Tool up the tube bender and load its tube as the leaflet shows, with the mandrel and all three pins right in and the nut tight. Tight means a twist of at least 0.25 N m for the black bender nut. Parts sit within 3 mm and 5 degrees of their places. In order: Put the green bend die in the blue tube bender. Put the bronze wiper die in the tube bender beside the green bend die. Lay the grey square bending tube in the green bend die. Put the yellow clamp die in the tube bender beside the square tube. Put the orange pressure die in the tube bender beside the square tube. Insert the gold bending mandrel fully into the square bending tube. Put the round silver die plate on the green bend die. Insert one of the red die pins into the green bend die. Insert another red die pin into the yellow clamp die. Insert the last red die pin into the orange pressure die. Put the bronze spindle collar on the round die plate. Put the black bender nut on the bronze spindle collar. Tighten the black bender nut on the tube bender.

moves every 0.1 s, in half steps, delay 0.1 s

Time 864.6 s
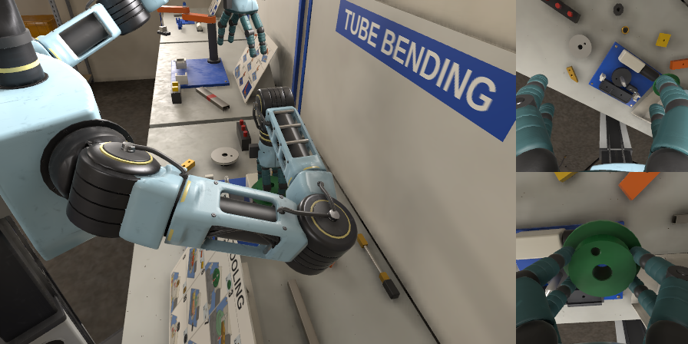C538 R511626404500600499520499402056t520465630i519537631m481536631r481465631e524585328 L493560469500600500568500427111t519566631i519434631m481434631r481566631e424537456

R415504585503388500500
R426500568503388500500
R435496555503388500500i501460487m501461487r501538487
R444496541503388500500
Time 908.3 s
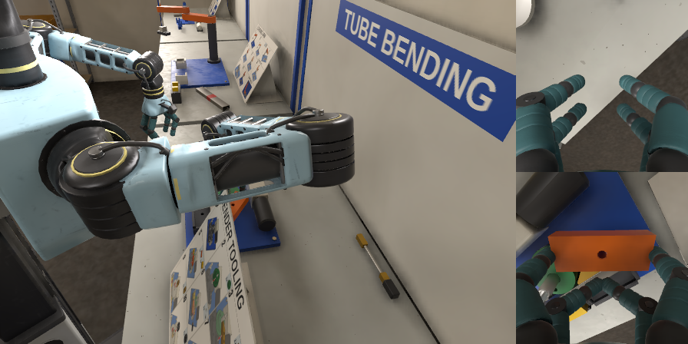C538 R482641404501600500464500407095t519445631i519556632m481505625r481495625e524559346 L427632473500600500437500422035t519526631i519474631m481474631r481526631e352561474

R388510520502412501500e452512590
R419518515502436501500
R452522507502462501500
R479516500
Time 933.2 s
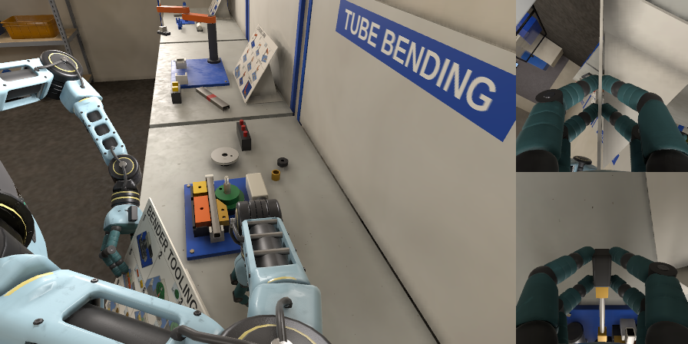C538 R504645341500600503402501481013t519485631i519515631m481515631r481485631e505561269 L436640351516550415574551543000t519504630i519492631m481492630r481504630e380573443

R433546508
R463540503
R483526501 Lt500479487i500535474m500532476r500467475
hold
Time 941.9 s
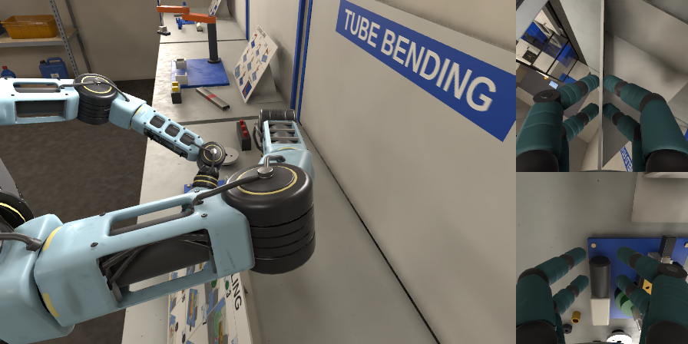C538 R513629385500600500402500480032t518476631i519524631m481524631r481476631e506558310 L468640366487549414585551516003t519509631i519489631m481489630r481508631e407580425

Lt500515500i500486500m500487501r500516500
hold
Li500498500
L497498500
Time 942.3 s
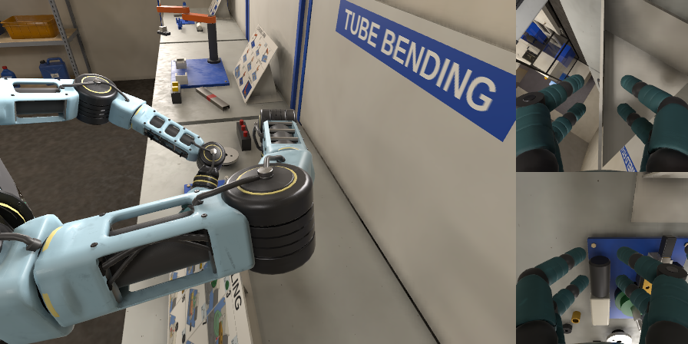C538 R513629385500600500402500480032t518476631i519524631m481524631r481476631e506558310 L468640366487549414585551516039t519528631i519473631m481473631r481527631e407580425

L498494506
L500488516
L501478533
L503466549503500500500t500503500i500496500m500496500r500504500
L493454567510500498500
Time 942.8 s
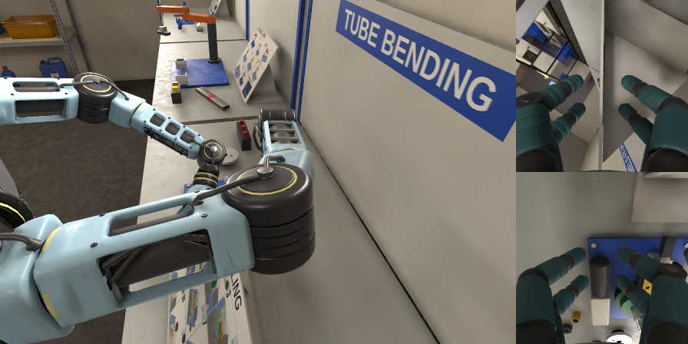C538 R513629385500600500402500480032t518476631i519524631m481524631r481476631e506558310 L468639368487549414585551516039t519528631i519472631m481472631r481528631e406579426

L477446577521500497500t500506500i500494500m500494500r500506500e467434542
L445448571536500494500t500510500i500490500m500490500r500510500e448404558
L420454561552500491500t500505500i500494500m500494500r500505500e427382561
L406462546559502492500t500514500i500485500m500485500r500514500
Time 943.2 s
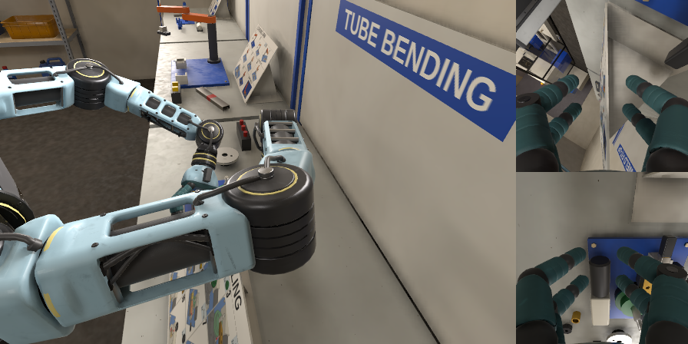C538 R513629385499600500402499480032t518476631i519524631m481524631r481476631e506558310 L466632379488557418585548521052t519535631i519466631m481466631r481534631e402571432

L406468536557502491500r500512500
L424476525546502495500
L445484519532502496500
L468492510520502498500
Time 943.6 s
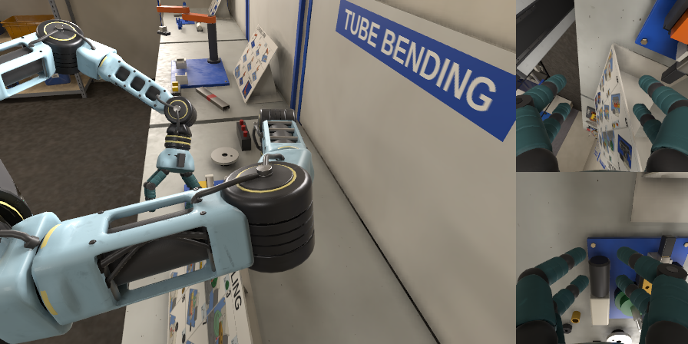C538 R513629385500600500402500480032t518476631i519524631m481524631r481476631e506558311 L453627386492579439587535534078t519548631i519453631m481453632r481547631e390553439

hold
hold
L496498499
hold
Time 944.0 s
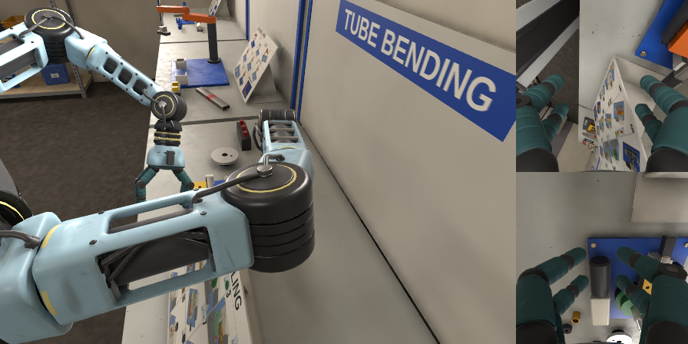C538 R513629385499600500402500480032t518476631i519524631m481524631r481476631e506558311 L449627388492583445588532536081t519549631i519451631m481452631r481548631e387548440

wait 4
L500500497
hold
hold
hold
B500501499
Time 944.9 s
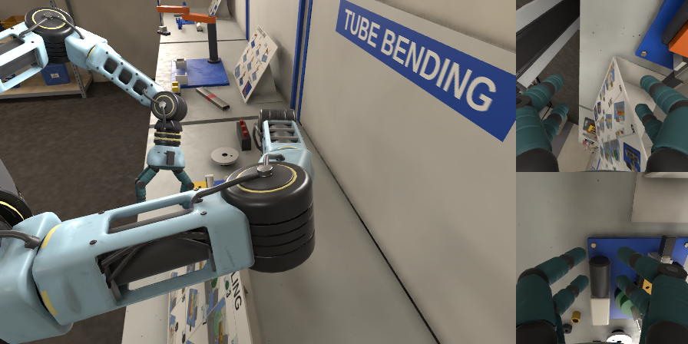C538 R513629385500600500402500480032t518476631i519524631m481524631r481476631e506558311 L449627388492584446588532536081t519549631i519451631m481452631r481548631e387548439

B503505493
B510513480
B517522465
B524531451
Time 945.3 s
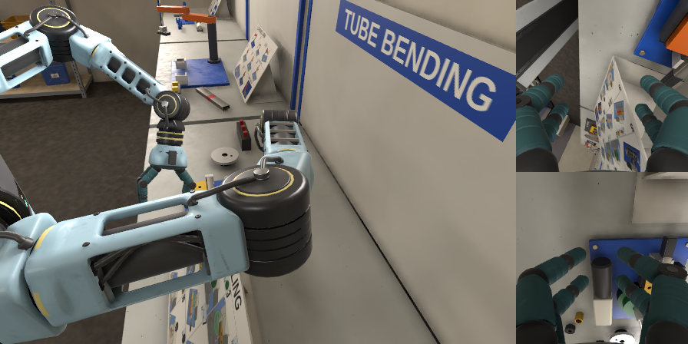C538 R515629384500600501401500483032t518476631i519524631m481524631r481476631e505558311 L451626388490584446589532533081t519549631i519451631m481451631r481548631e390548442

B530538440
B536544430
B539547424
B540549421
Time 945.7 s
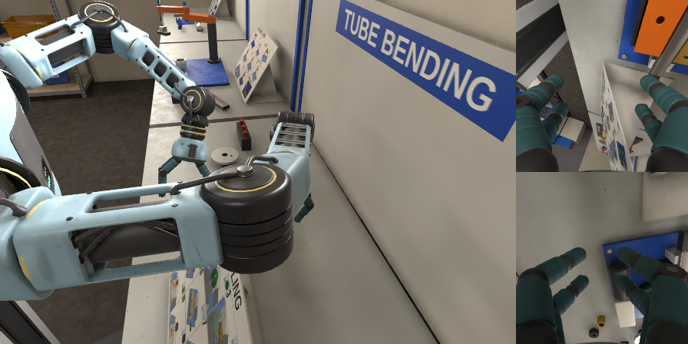C538 R521629382500600500400500498032t518476631i519524631m481524631r481476631e501558311 L459627396482584448593532519081t519549631i519451631m481451631r481548631e408549459

B539549422
B538546426
B534542433
B529536442
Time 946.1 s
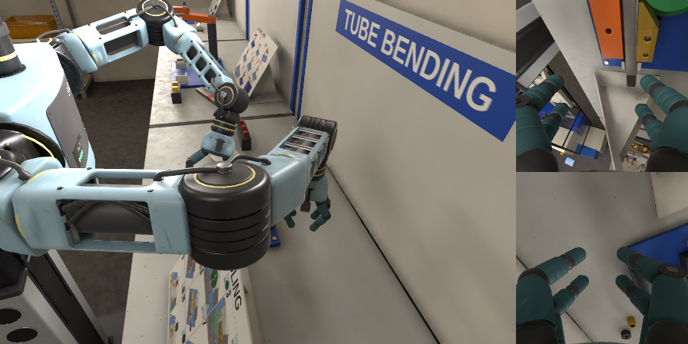C538 R531629377500600500403500522032t518476631i519524631m481524631r481476631e494558311 L474627405470584454595532496081t519549631i519451631m481451631r481548631e436548476

B523530453
B516521467
B508511482
hold
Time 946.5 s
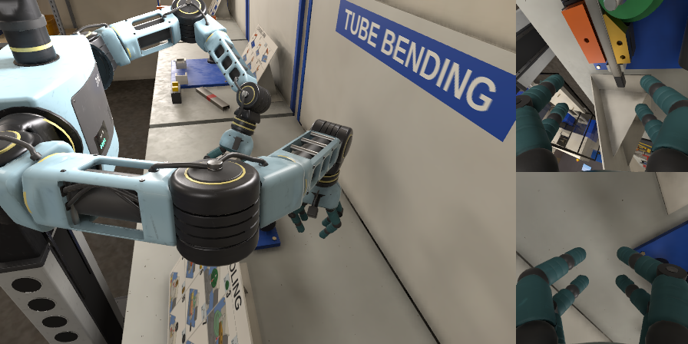C538 R536629373500600500406500534032t518476631i519524631m481524631r481476631e491557312 L483627408464583458593532484081t519549631i519451631m481451631r481549631e456548484

hold
R497498495
hold
hold
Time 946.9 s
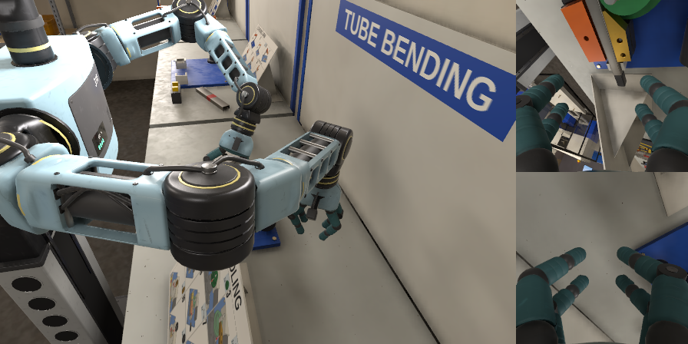C538 R536629371500600501406500535032t518476631i519524631m481524631r481476631e490557312 L482627407465584458594532484081t519549631i519451631m481451631r481549631e458548484

hold
hold
hold
hold
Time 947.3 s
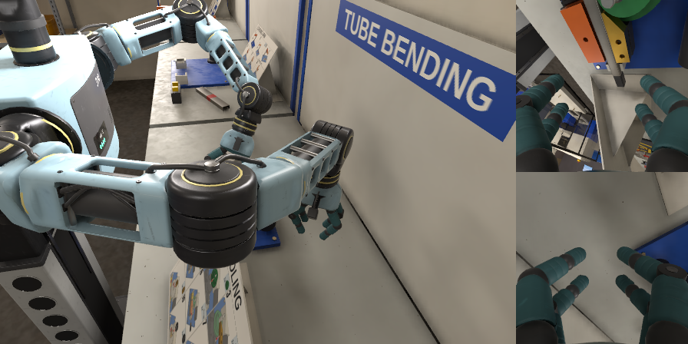C538 R536629372500600500406500534032t518476631i519524631m481524631r481476631e490557312 L483627407464584458593532484081t519549631i519451631m481451631r481549631e458548484

L499498506502496502500
L499498520507486505500e492506513
L500498540515472508500e481512530
L501496563522454513500e469518546
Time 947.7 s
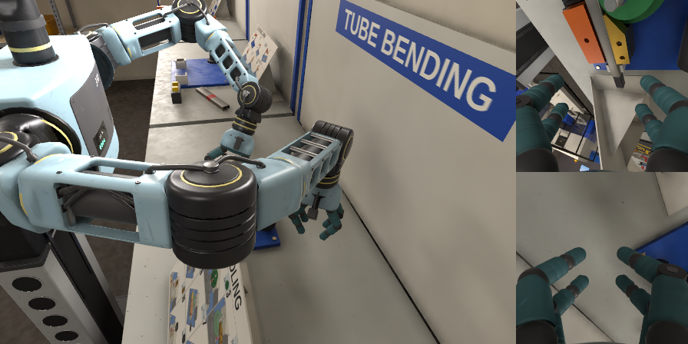C538 R536629372500600500406500534032t518476631i519524631m481524631r481476631e490558312 L483627409465584458593533488081t519549631i519451631m481451631r481549631e457548484

L501496587532436517500e452522564
L502498611539418522500e436528575
L501498632545400523500e421530581
L498500649551384524500e407530581
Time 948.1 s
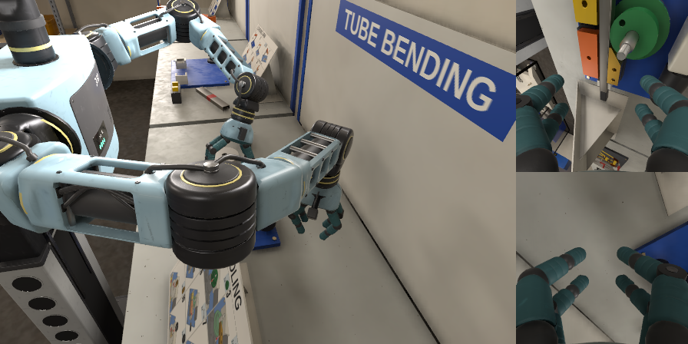C538 R536629372500600500406500534032t518476631i519524631m481524631r481476631e490557312 L484626420470587461590540519081t519549631i519451631m481451631r481549631e451551493

L494502665553372522500e393530579
L488502674556362518500e382534573
L481500679554356514500e382534561
L474498676553356510500e379530551
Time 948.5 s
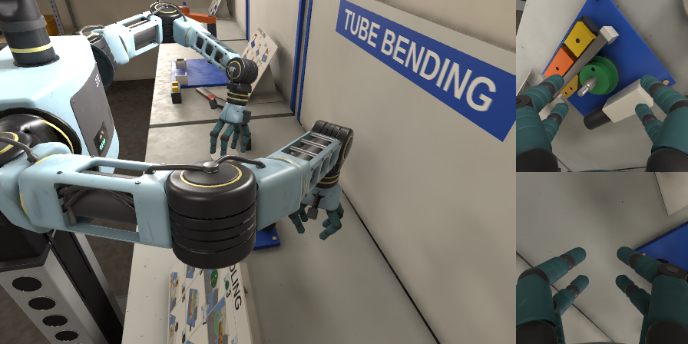C538 R536629372500600500406500534032t518476631i519524631m481524631r481476631e490558312 L484627447484594471544533583081t519549631i519451631m481451631r481549631e435556506

L467496669550360505500e385522537
L461494652544372503500e393520528
L460492630536388499500
L464490604531410499500
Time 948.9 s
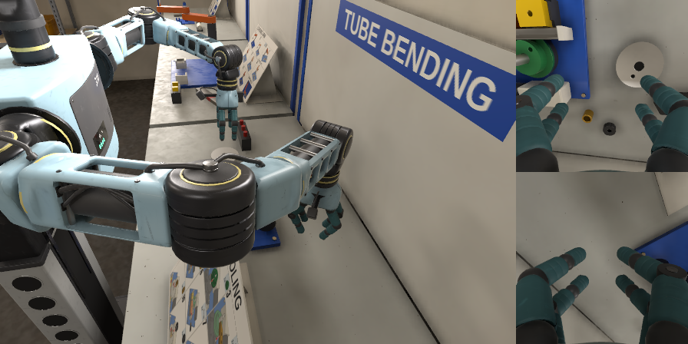C538 R536629372500600500406500535032t518476631i519524631m481524631r481476631e491558312 L479626473496599488474510596081t519549631i519451631m481451631r481549631e416560514

L473492573523436497500
L483494544514462498500
hold
hold
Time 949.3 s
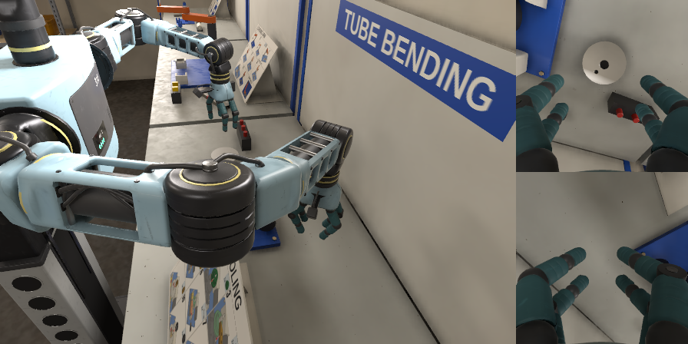C538 R536629372500600500406500535032t518476631i519524631m481524631r481476631e491558312 L475625485500600499443501582081t519549631i519451631m481451631r481549631e405562515

hold
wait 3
L499498496
hold
hold
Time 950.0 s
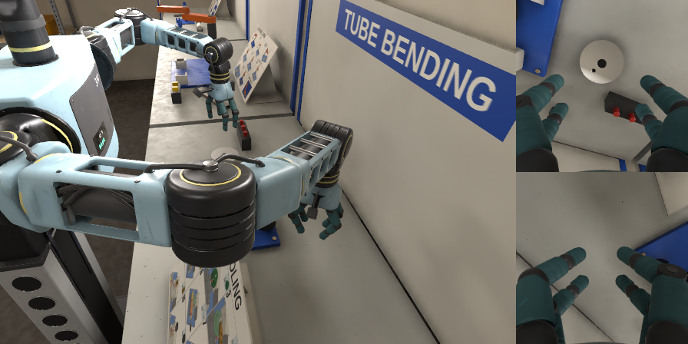C538 R536629372500600500406500534032t518476631i519524631m481524631r481476631e491558312 L475625486500600500442500581081t519549631i519451631m481451631r481549631e405562515

hold
L498500498t500501500i500499500m500499500r500501500
L496512497t500503500i500497500m500497500r500503500
L496528497500498500500t500506500i500494500m500494500r500506500
L498560498t500511500i500489500m500489500r500511500
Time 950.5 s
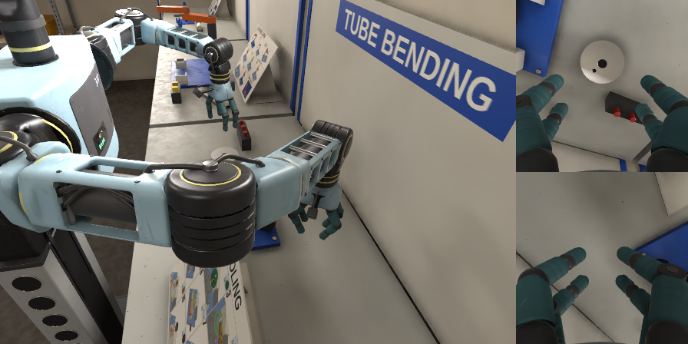C538 R536629372500600500406500535032t518476631i519524631m481524631r481476631e491558312 L475625486500600500442500582083t519550631i519451631m481451631r481549631e405562515

L498590498t500505500i500495500m500495500r500505500
L498608498t500511500i500488500m500488500r500512500
L496612497
L496590499
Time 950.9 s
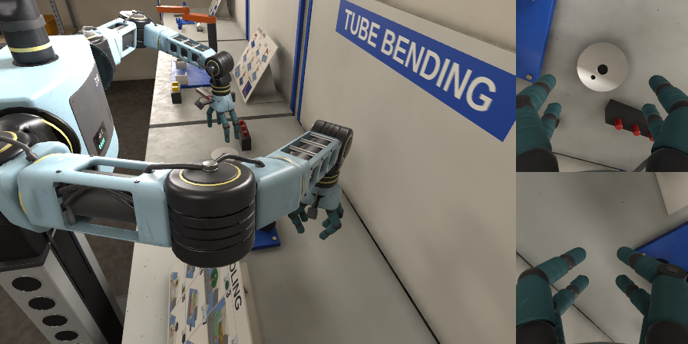C538 R536629372500600500406500535032t518476631i519524631m481524631r481476631e491558312 L475637486499600500441500581102t519560631i519441632m481441632r481559631e407564515

L496564497
L496534497
L498516498
hold
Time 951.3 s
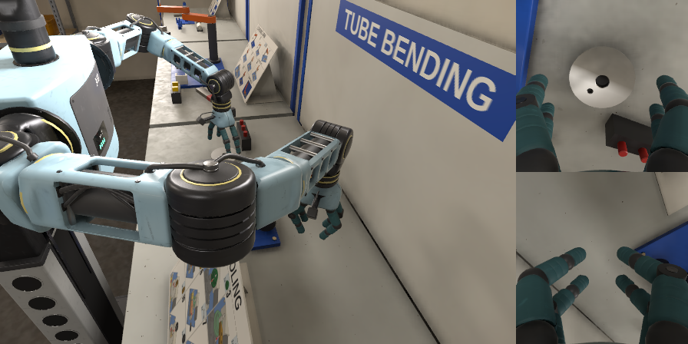C538 R536629372500600500406500534032t518476631i519524631m481524631r481476631e491558312 L475649486499600500441500581111t519566631i519434631m481434631r481566631e410566515

hold
hold
hold
L498508500500492498500
L500520500500484498500
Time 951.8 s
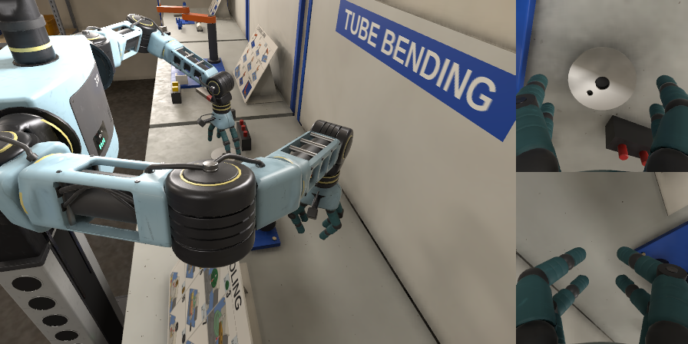C538 R536629372500600500406500535032t518476631i519524631m481524631r481476631e491558312 L475650486500600500441500581111t519566631i519434631m481434631r481566631e410566515

L500540500502482498500
L500554500502484500500
L500552500
L500538500500494500500t500494500i500506500m500506500r500494500
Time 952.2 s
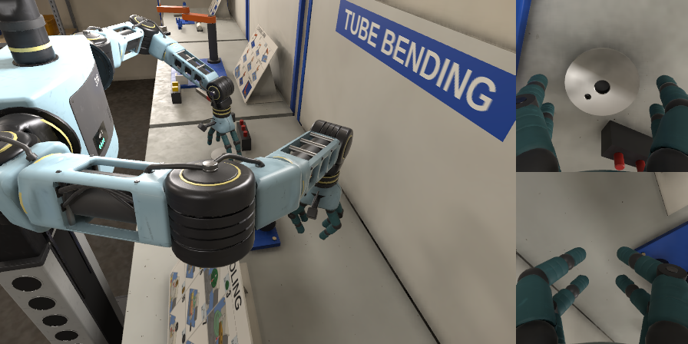C538 R536629372500600500406500535032t518476631i519524631m481524631r481476631e491558312 L475655486500600500435500576111t519566631i519434631m481434631r481566631e412567514

L498522500t500488500i500512500m500512500r500488500
L498510498t500488500r500488500
L498504498t500489499i500510499m500510499r500489499
Lt500496499i500503499m500508499r500496499
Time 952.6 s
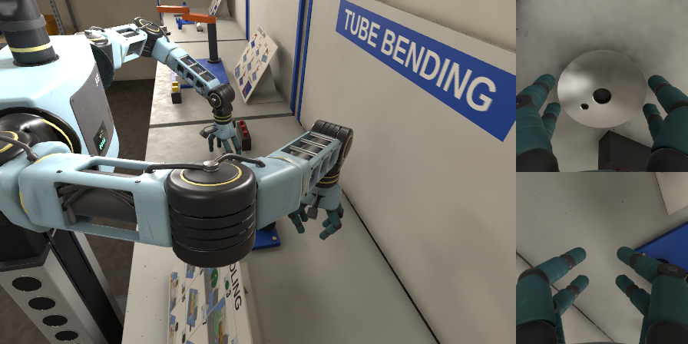C538 R536629372500600500406500534032t518476631i519524631m481524631r481476631e491558312 L476660486500600500433500574096t519555631i519443632m481443632r481556631e414569514

Lt500502500i500504500m500503500r500501500
Lt500489502i500515502m500513502r500485502
Lt500477501i500531500m500529501r500467500
Lt500468498i500543496m500543496r500454495
L498498500i500543495m500543495r500455494
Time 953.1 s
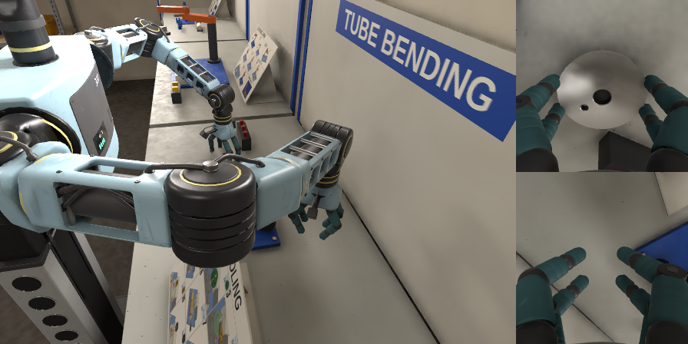C538 R536629372500600500406500535032t518476631i519524631m481524631r481476631e491558312 L476660486500600500433500574087t519552631i519448631m481448632r481552631e414569514

L498488498
L498474498t499472499i500542496m500541496r500458495
L499444496500504500500t499474499i500540497m500540497r500460496
L499414492500512498500t499475499i500539497m500538497r500462496
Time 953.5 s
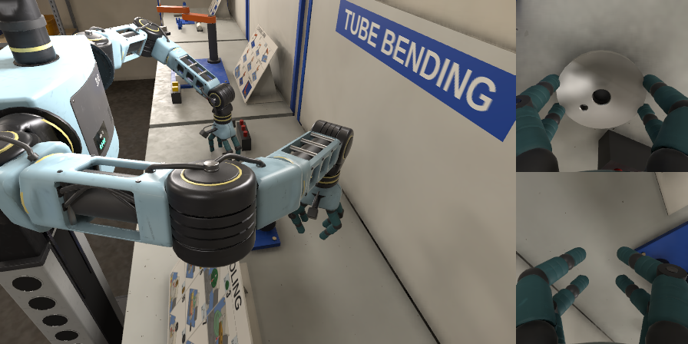C538 R536629372500600500406500535032t518476631i519524631m481524631r481476631e490558312 L476660486500600500433500574086t519550631i519448631m481448632r481551632e414569514

L501386480500530498500i500538497
L501374466500552500500r500463496
L505382450500578500500m500538497e506476501
L507400440500596502500e522476499
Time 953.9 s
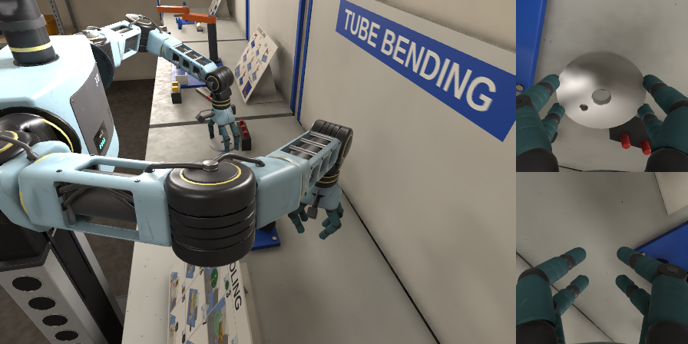C538 R536629372500600500406500535032t518476631i519524631m481524631r481476631e490558312 L476643483501600500447500585086t519550631i519448631m481448632r481551632e409566515

L508424434500606500500e533480495
L506442432500610500500e539484494
L504456432500610500500t499476499i500537497m500537497e544490492
L504466434500610500500e546488489
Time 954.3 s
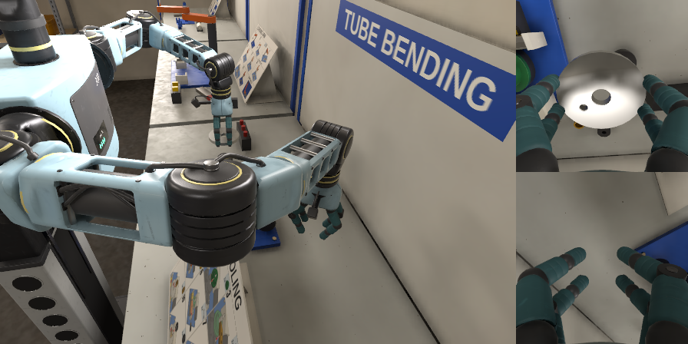C538 R536629372500600500406500535032t518476631i519524631m481524631r481476631e491557312 L477632475501600500492500600086t519550631i519448631m481448632r481551632e412563514

L506476432500610500500m500537498r500464497
L506482432500610500500
L506488432500610500500
L506490432500610500500
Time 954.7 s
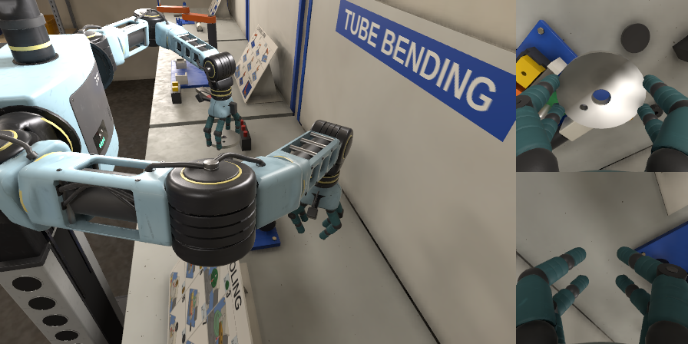C538 R536629372500600500406500534032t518476631i519524631m481524631r481476631e491557312 L478628464500600500556500583086t519550631i519448631m481448632r481551632e419561513

L504492432500610500500e556492480
L504494432500610500500e558492476
L504494434500610500500e559492472
L506496434500610500500e559494470
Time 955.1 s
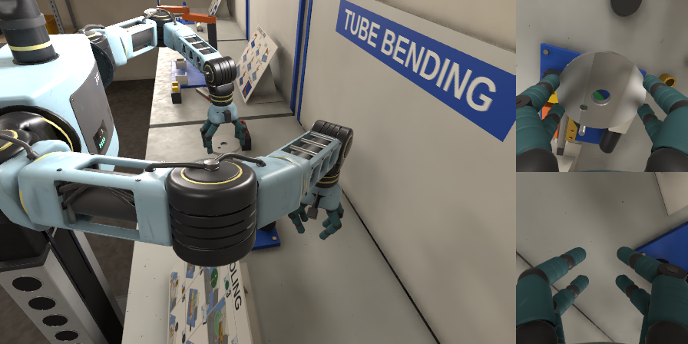C538 R536629372500600500406500534032t518476631i519524631m481524631r481476631e491557312 L479628455500600500590500544086t519550631i519448631m481448632r481551632e428560510

L506494434498610500500e557496468
L506496434498610500500e555496468
L504496434498610500500e553496468
L506496434498610500500e554498464
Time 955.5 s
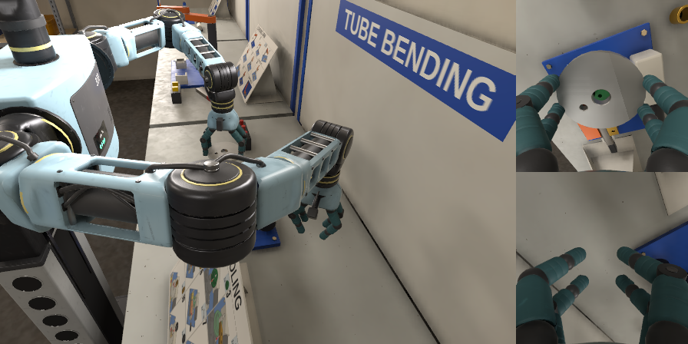C538 R536629372500600500406500534032t518476631i519524631m481524631r481476631e490557312 L481628443499600500598501479086t519550631i519448631m481448632r481551632e437560506

L506496434500610500500e555496460
L506498434500608500500
L506506436498604498500
L505516442498594498500
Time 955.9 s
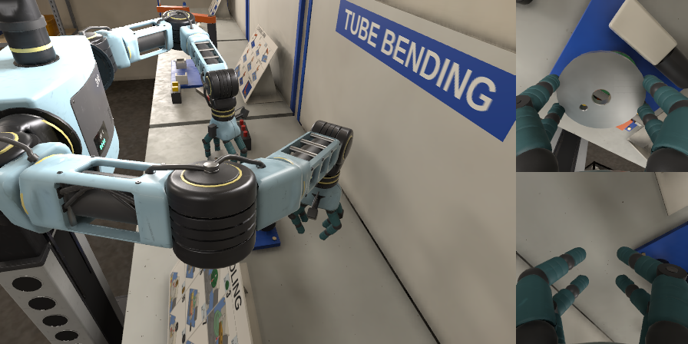C538 R536629372500600500406500534032t518476631i519524631m481524631r481476631e490558312 L482628435499600501574501433086t519550631i519448631m481448632r481551632e445559500

L501526456498570500500
L498528473500544500500
L498520488
hold
